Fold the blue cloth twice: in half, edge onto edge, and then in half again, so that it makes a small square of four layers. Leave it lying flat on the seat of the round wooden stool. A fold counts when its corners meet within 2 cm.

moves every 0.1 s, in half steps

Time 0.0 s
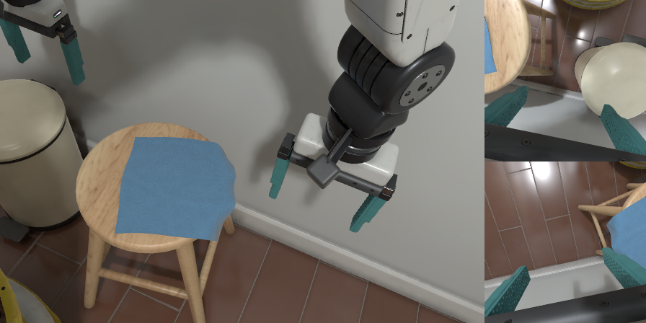C554 R539623317500600500408500539110e498480295 L425638391500600500408500539110e400489365

R497498500500500500490 L499498499
R484502509500506500500 L494498500
R462506527500516500473 L489498502
R436512549500528500500 L481498506
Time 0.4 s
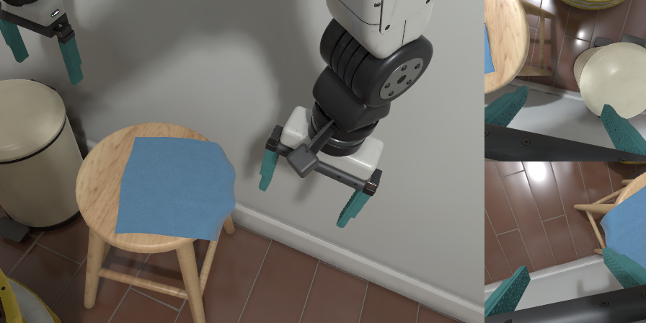C554 R534625321500600500411500547109e496480298 L423638392500600500408500539110e399489365

R414520566499540499460 L477498510
R403524571499544499466 L474500510
R400522574501544499470 L474500510
R403522574501544499500 L473498509
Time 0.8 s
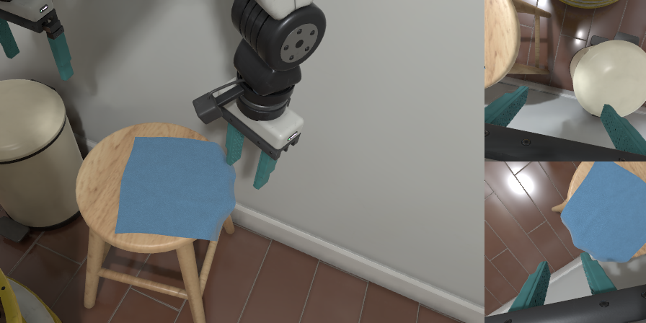C554 R513630337500600500432500573048e486480316 L418638394500600500408500539110e396488367

R401522576500544500482 L474498508
R401522576500544500500 L473498509
R401522576500544500500 L474498510
R400524574500544500500 L474498510
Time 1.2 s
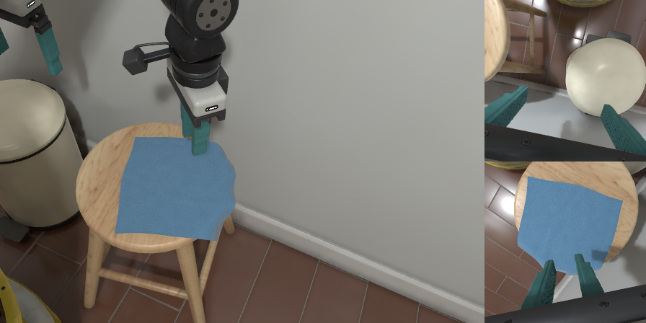C554 R491636354500600500460500592030e471483334 L413638396500600500408500539110e392488370

R401524576500544500500 L474500510
R405522572500544500500 L476498509
R411520569501540499500 L477498508
R424516557501532499500 L479498506
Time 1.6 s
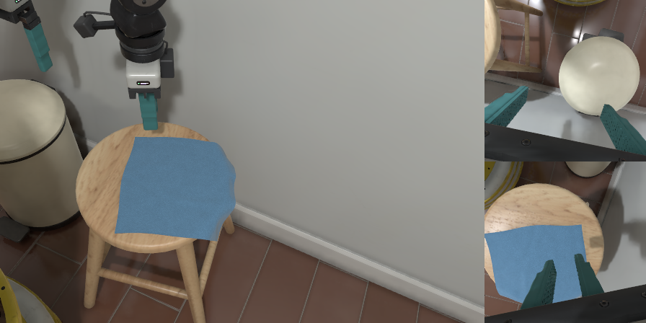C554 R473640368500600500487501599030e451489347 L408638398500600500408500539110e389487372

R442512543500526500500 L483498505
R465506524501516501500 L491498503
R487502509
hold
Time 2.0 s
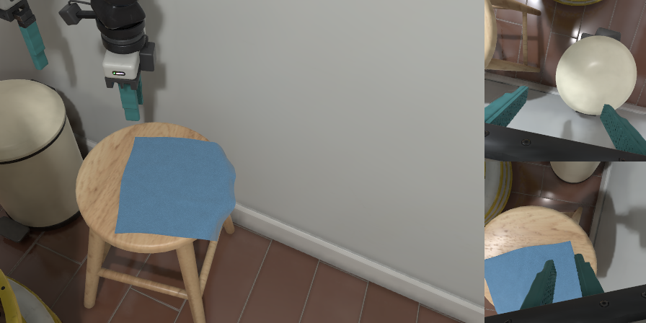C554 R465642374500600500500500600030e443492351 L406637399500600500408500539110e387487373

R499498499500500500500
hold
hold
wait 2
R500498497 L500498497
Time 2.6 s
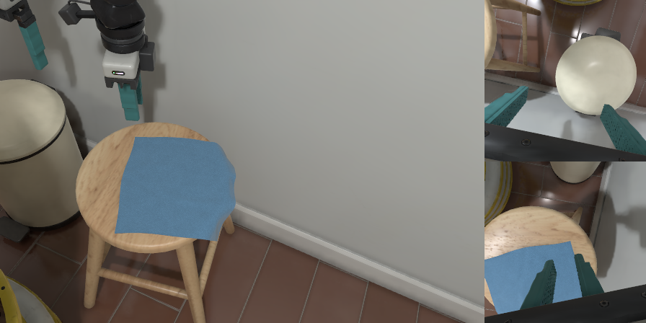C554 R465642374500600500500500600030e442492351 L406638399500600500408500539110e387487373

R502496496
hold
hold
R499506499
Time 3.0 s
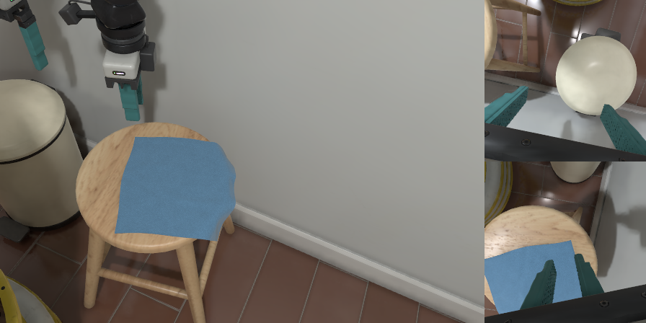C554 R465642374500600500500500600030e443491351 L406637399500600500408500539110e387487373

R500534497
R503566494501500499500
R503582494
R502580496501498499500
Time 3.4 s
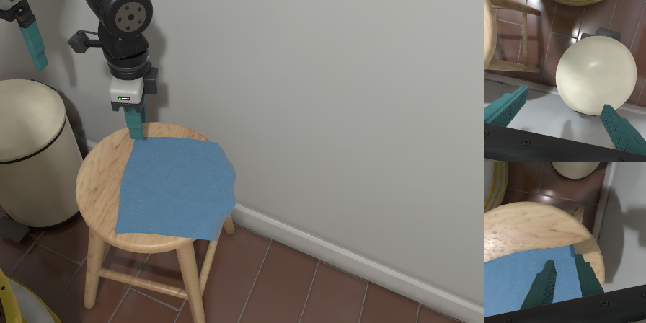C554 R466657373500600500500500600030e444503351 L406637399500600500408500539110e387487373

R502564496
R500548497
R500532500
R499520499
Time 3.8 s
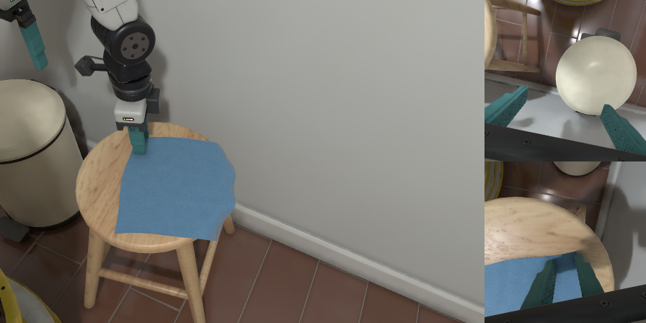C554 R466666373500600500499500600030e445515351 L406637399500600500408500539110e387487373

R500508500
hold
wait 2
R499506499500500500492
R499504499
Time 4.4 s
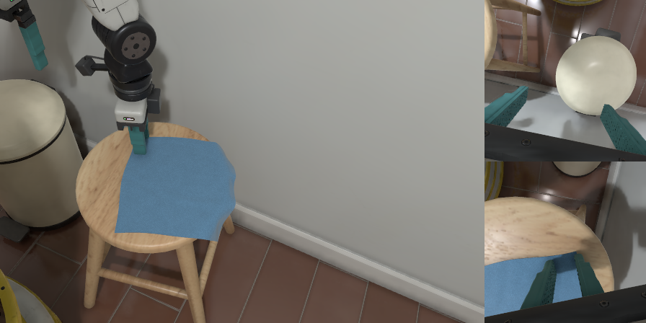C554 R466666373500600500499500600030e445515351 L406637399500600500408500539110e387487373

hold
R499502499
R499502496500500500492
hold
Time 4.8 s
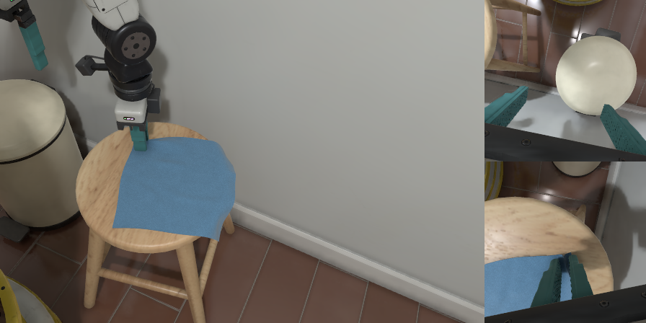C554 R466666373500600500499500600014e445515351 L406637399500600500408500539110e387487373

R499502496500500500494
hold
R499502499501500499497
hold
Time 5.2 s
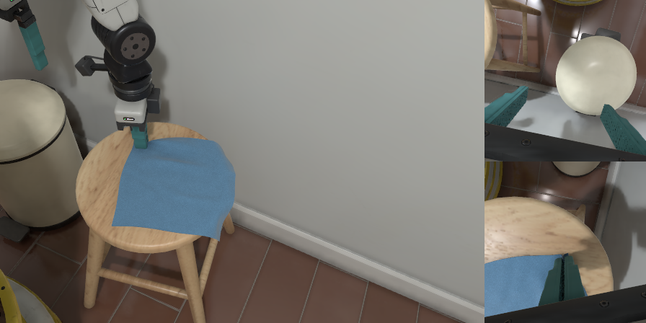C554 R466666373500600500499500600002e445515351 L406637399500600500408500539110e387487373

R499502496500500500497
hold
hold
hold
R488490505500502500500
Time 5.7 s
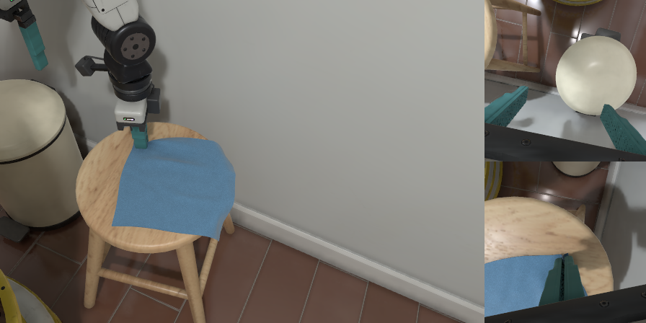C554 R466666373500600500499500600002e445515351 L406637399500600500408500539110e387487373

R478478515
R468476527
R459478535
R456480538
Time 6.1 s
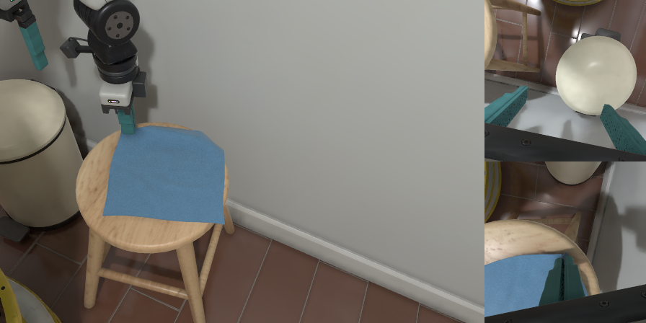C554 R460662379500600500500500600002e438512353 L406637399500600500408500539110e387487373

R459478532
R474460505
R492442474
R500444453
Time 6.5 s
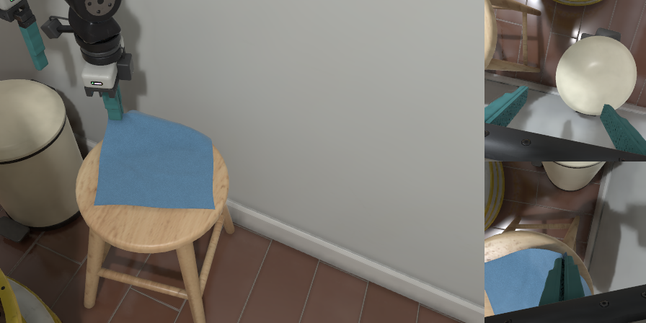C554 R454652379501600501500499600002e434503355 L406637399500600500408500539110e387487373

R501460439499498501500
R501478431
R501490428
R501500425
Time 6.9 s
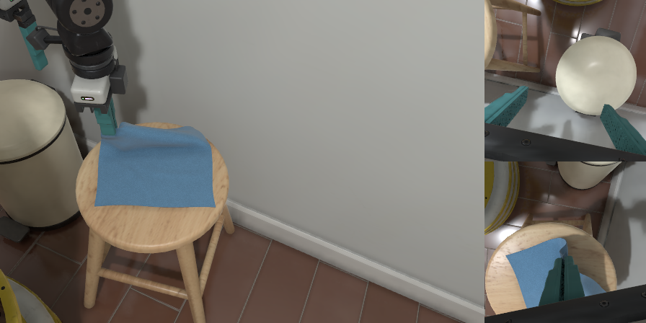C554 R454648366500600500499500600002e444494351 L406637399500600500408500539110e387487373

R501506431
R499506457
hold
hold
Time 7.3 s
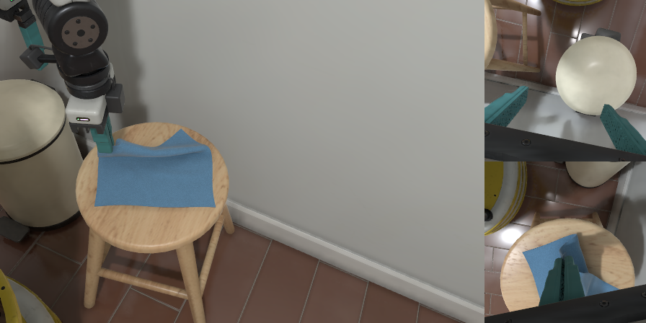C554 R455649357500600500499500600002e451493348 L406637399500600500408500539110e387487373

hold
hold
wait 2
R499510476500494500500
R499522455500490500500
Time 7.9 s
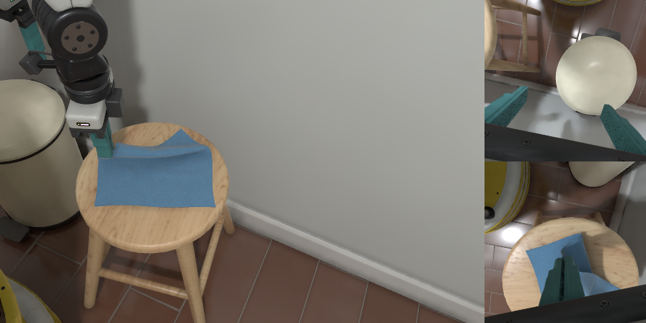C554 R455650355500600500497500600002e452494347 L406637399500600500408500539110e387487373

R498532450500490500500
R497538459500490500500
R497538470500490500500
R498534480500492500500
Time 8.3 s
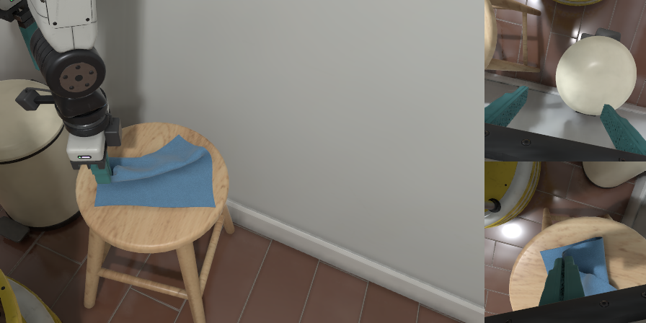C554 R454659346500600499489501599002e459502344 L406637399500600500408500539110e387487373

R499520490
R500506497
hold
hold
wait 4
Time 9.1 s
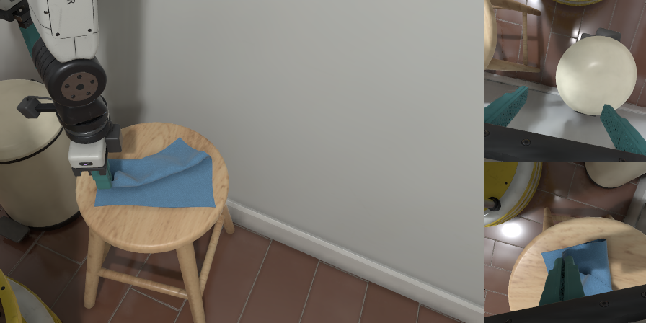C554 R454661345500600499488501599002e460505344 L406637399500600500408500539110e387487373

R497510500
R497518500501498499540
R499514499
hold
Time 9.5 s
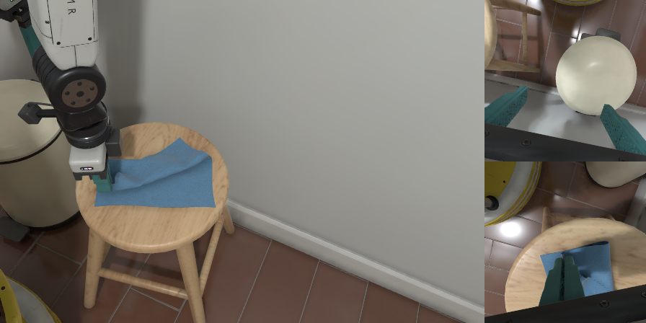C554 R454664345500600500488500599003e460508344 L406637399500600500408500539110e387487373

hold
hold
hold
hold
hold
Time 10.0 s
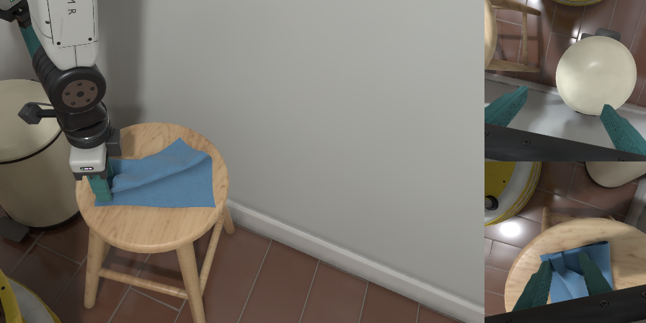C554 R454664346500600500487500599042e460508344 L406637399500600500408500539110e387487373

R499482499
R500466500
R504456504
R511450515500500500496
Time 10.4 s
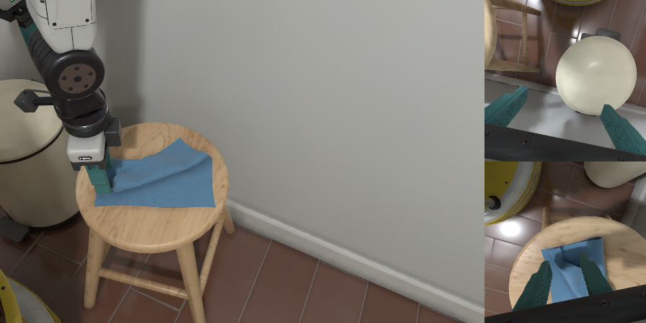C554 R455656346500600500487500599042e460502344 L406637399500600500408500539110e387487373

R530448535499498501500
R550450557499496501492
R561454574500494500500
R568458582500494500500
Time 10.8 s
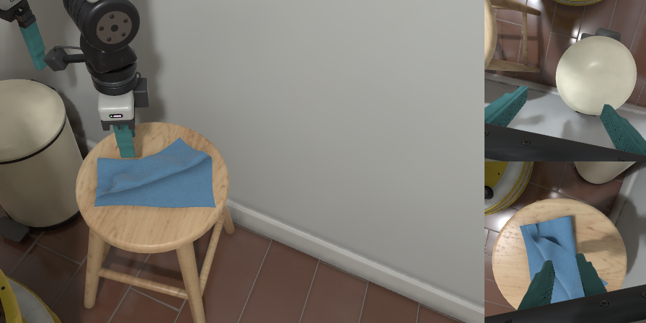C554 R466646360500600500484500599034e455492346 L406637399500600500408500539110e387487373

R569466583500492500496
R568474582500492500500
R554484564
R535492544501496499500
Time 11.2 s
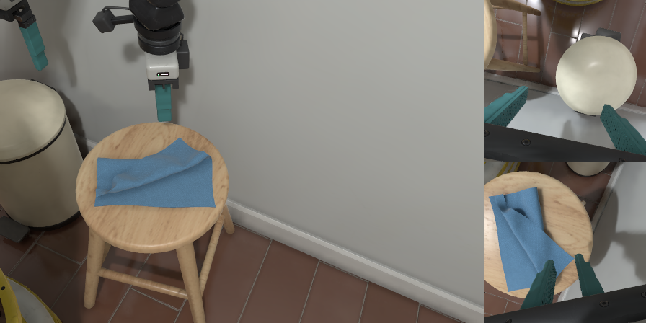C554 R479641376499600499480500598030e452494348 L406637399500600500408500539110e387487373

R518498522
hold
hold
hold
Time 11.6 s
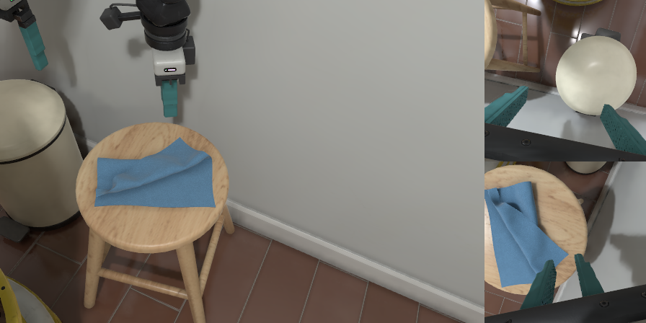C554 R481641378500600500479500598030e452495348 L406637399500600500408500539110e387487373

R507534490500512500500
R515568484500522500500
R516584479500524500500
R516578482501522499500
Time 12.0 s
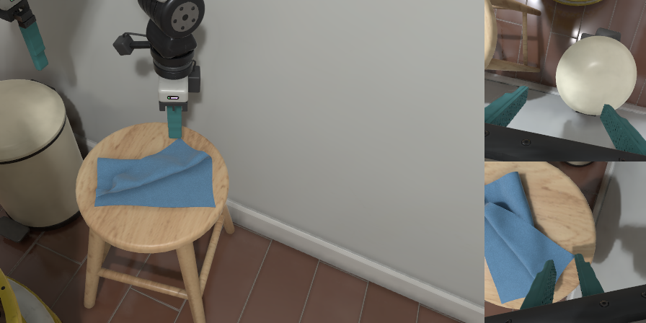C554 R484656374500600499493501600030e454507347 L406637399500600500408500539110e387487373

R509564486501514499500
R503548494
R499532499
R499520499
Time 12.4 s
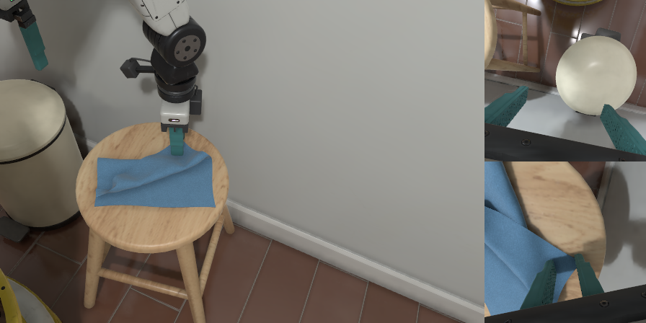C554 R485666373500600500498500600030e455519346 L406637399500600500408500539110e387487373

R500508500
hold
R499502499
hold
R499502499500500500492
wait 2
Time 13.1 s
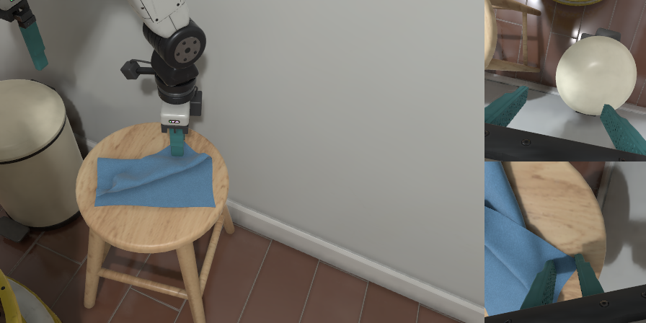C554 R485666374500600500498500600030e455520346 L406637399500600500408500539110e387487373

R499504499
R499504499500500500492
hold
R499504496500500500494
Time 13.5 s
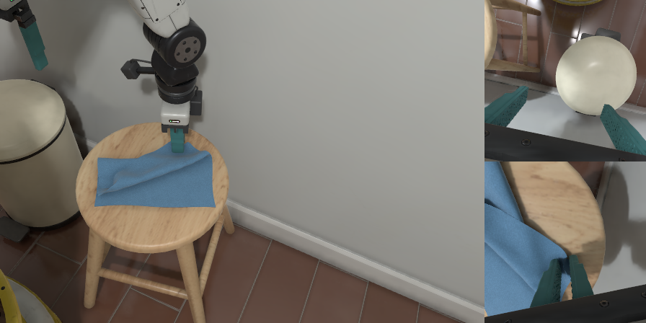C554 R485666374500600500498500600009e455520346 L406637399500600500408500539110e387487373

hold
R499504496500500500497
hold
R497504497500500500497
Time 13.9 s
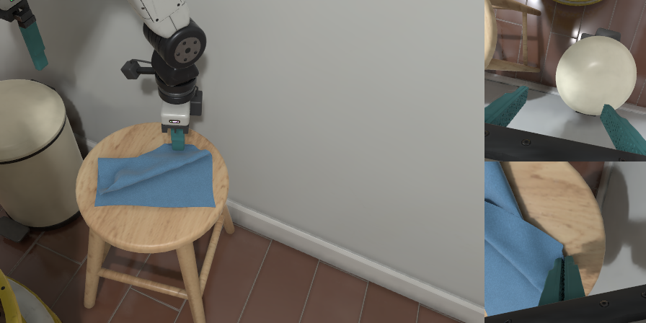C554 R485666374500600500498500600003e455520345 L406637399500600500408500539110e387487373

hold
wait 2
R490484490499490501500
R482464484497480500500
R482446475499474499500
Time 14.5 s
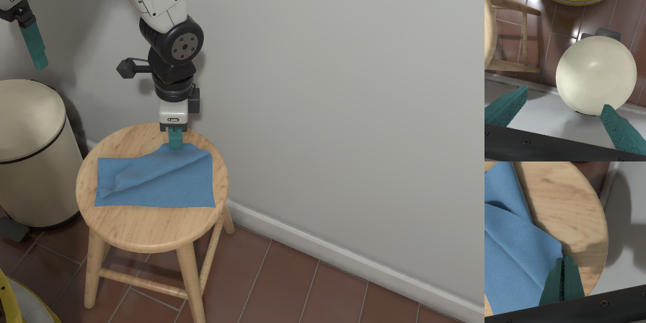C554 R483663372500600500491500600002e455515346 L406638399500600500408500539110e387487373

R483440464500472500500
R489444453500470500500
R496452443499468501500
R505466441499468501500
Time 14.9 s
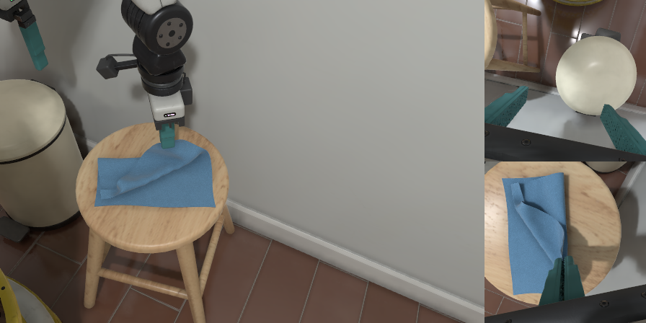C554 R481652364501600500471500596002e461499343 L406637399500600500408500539110e387487373

R514480438499470501500
R521496440500470500500
R525506447500472500500
R515506467500482500500
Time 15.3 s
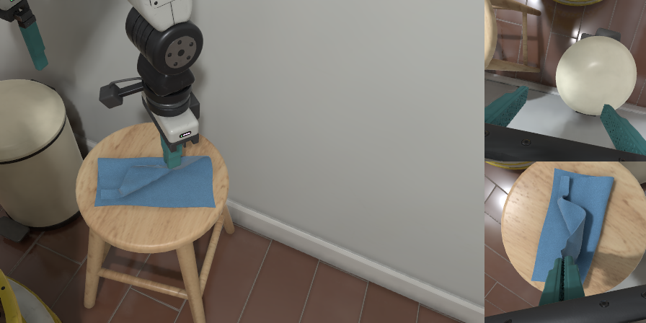C554 R485650350500600500448500585002e471496336 L406637399500600500408500539110e387487373

hold
hold
hold
hold
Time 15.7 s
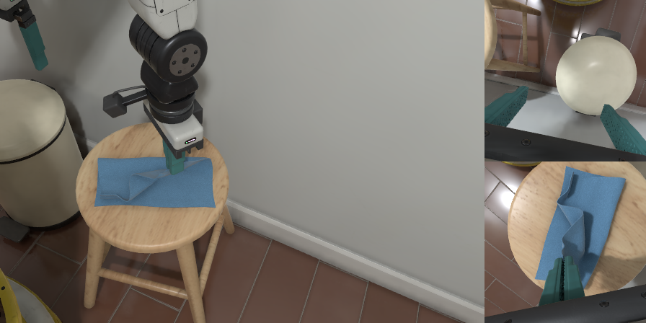C554 R486650349500600500445500584002e472496335 L406637399500600500408500539110e387487373

hold
hold
R519512488500488500500
R536528477500476500500
R538538476500472500500
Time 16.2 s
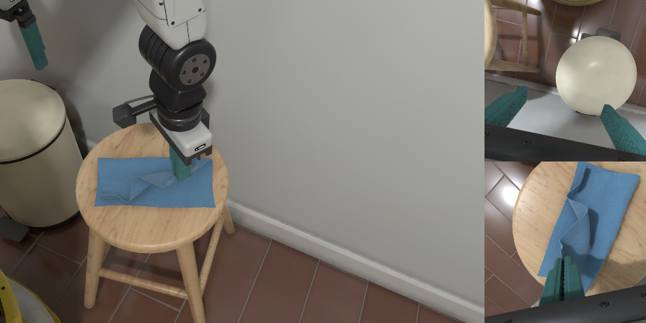C554 R490653346500600500438500579002e475499333 L406637399500600500408500539110e387487373

R532542481500472500500
R523544487500478500500
R513540491501484499532
R506524495
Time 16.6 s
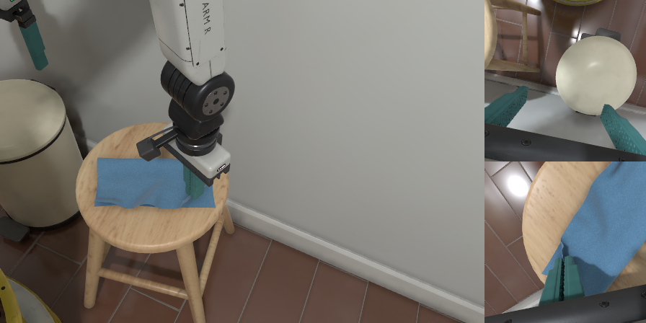C554 R495663343500600500426500567002e479509329 L406637399500600500408500539110e387487373

hold
hold
hold
hold
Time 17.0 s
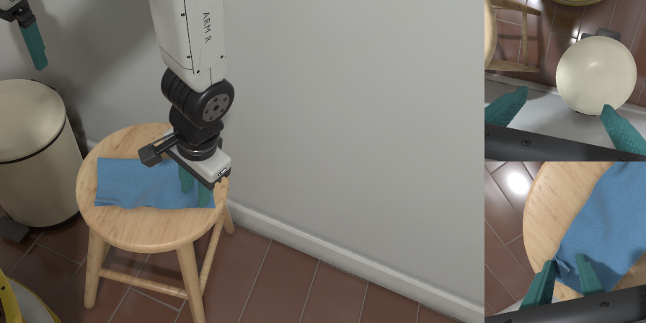C554 R496664343500600500425500567034e480510328 L406637399500600500408500539110e387487373

R500498497
R509500492
R519502482
R525502474
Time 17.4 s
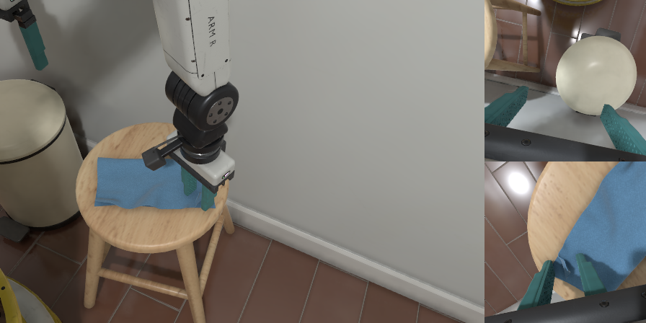C554 R497664342500600500425500567034e481511327 L406637399500600500408500539110e387487373

R528502471
R525502477500500500500
R518506484
R509508492
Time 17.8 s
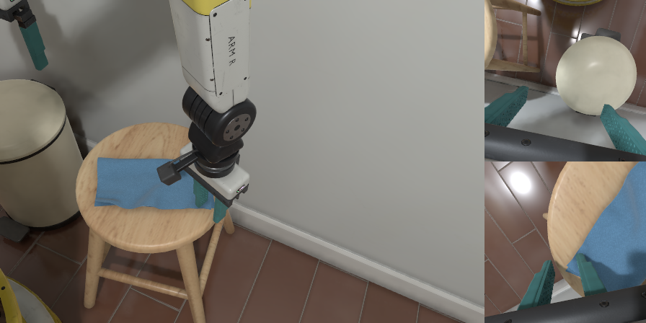C554 R503666337500600500425500567034e485512322 L406637399500600500408500539110e387487373

R502508496
hold
hold
hold
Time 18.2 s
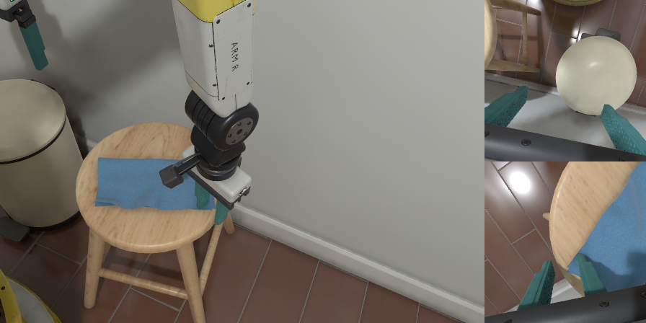C554 R504666336500600500425500566034e486513321 L406637399500600500408500539110e387487373

R499490499
R499470499
R493446501
R480428505499498499500
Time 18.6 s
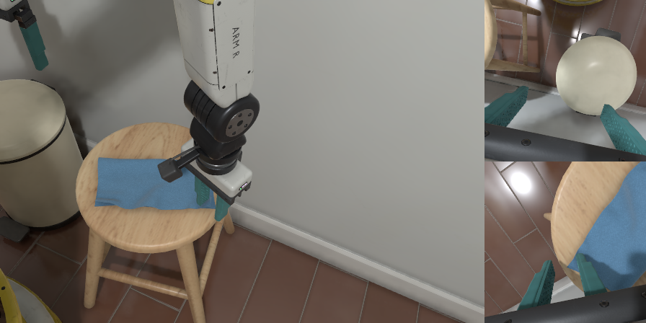C554 R503660336500600500425500567034e486506322 L406637399500600500408500539110e387487373

R452434510499484499500
R424450516500468500497
R406460519500456500500
R396462520499452501500
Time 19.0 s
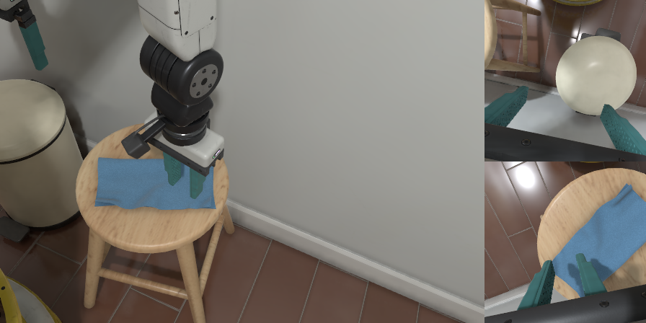C554 R488648340501600500413501549032e478493329 L406637399500600500408500539110e387487373

R392466522499450501500
R393472523500450500500
R397482522500454500500
R409488519500458500500
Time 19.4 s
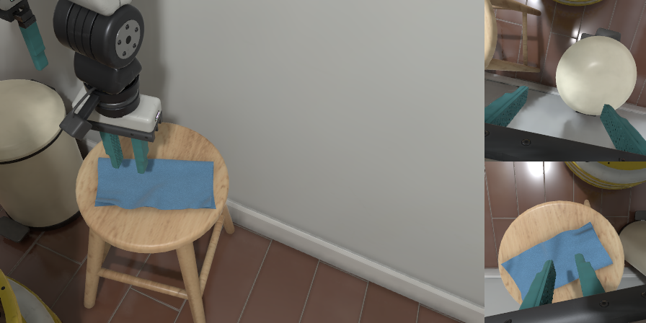C554 R465642345501600500401501514031e461486341 L406637399500600500408500539110e387487373

R426492514500466500500
R446496509500476500500
R472498505500488500500
R490498501500496500500
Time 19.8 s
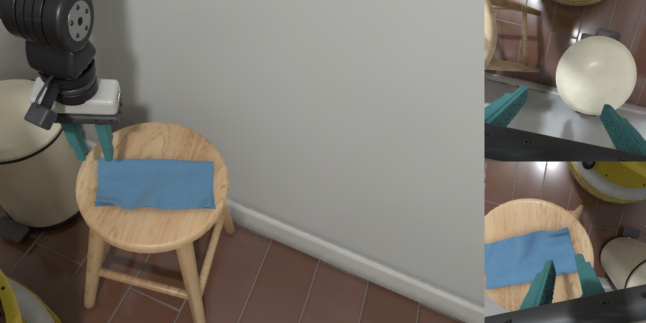C554 R453641347501600500400501495031e450485347 L406637399500600500408500539110e387487373

hold
hold
R504536499500500500492
R507572499
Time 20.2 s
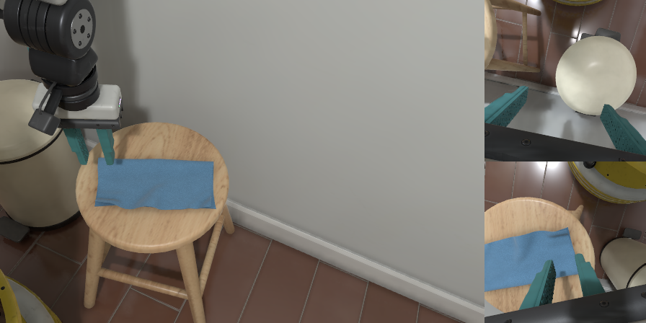C554 R454647347501600500400501495031e450488347 L406637399500600500408500539110e387487373

R507586496
R506580495
R503562489500500500492
R501540483
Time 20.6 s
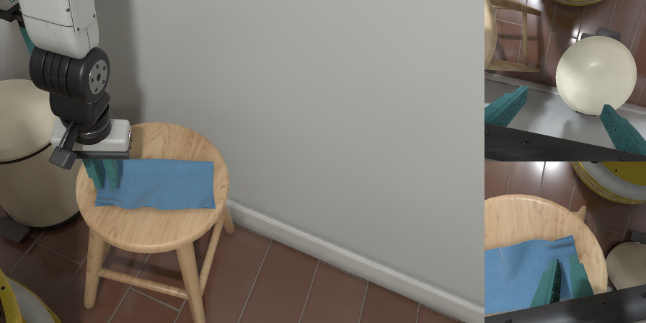C554 R455663345500600499400500495015e453505348 L406637399500600500408500539110e387487373

R501520477
R501508475
R501504475
R499504479
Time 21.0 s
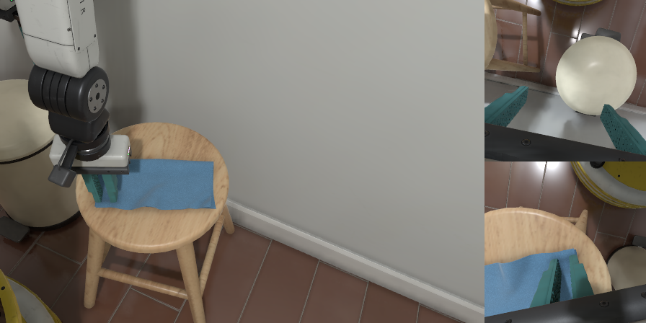C554 R455665341501600500400501495015e454509347 L406637399500600500408500539110e387487373

R500508489501500499497
hold
R500490500500500500500
R499476501500500500515
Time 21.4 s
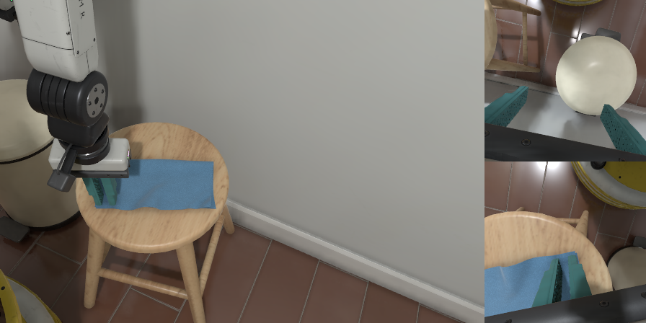C554 R455665339501600500400501495012e454509347 L406637399500600500408500539110e387487373

R498462515
R499462528
R499474534
R497488532
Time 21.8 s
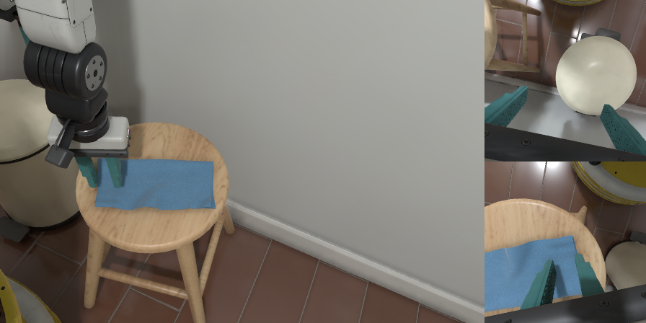C554 R455658345501600500400501495030e453502348 L406637399500600500408500539110e387487373

R499496520
R500498506
hold
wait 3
R499506499
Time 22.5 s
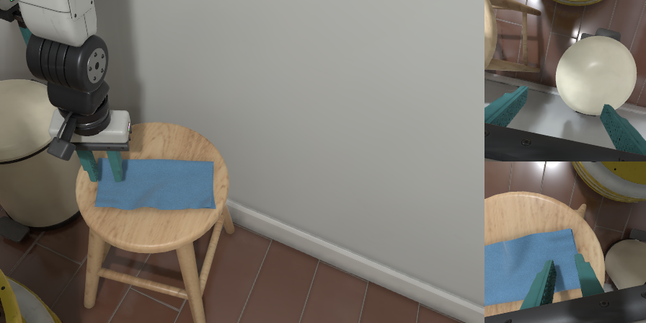C554 R455658347501600500400501495030e452502348 L406637399500600500408500539110e387487373

R497514497
R499526499
R500536500
R499532499
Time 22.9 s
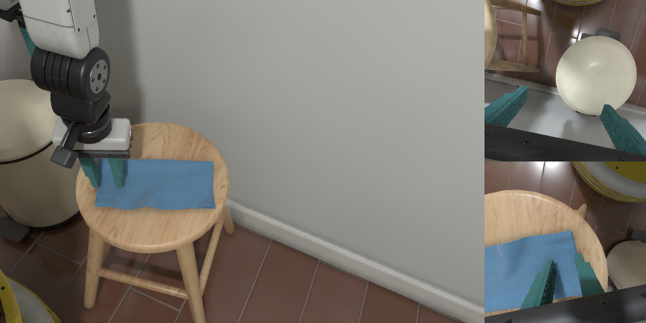C554 R455662347501600500400501495030e452508348 L406637399500600500408500539110e387487373

R499520499
hold
R499504499
hold
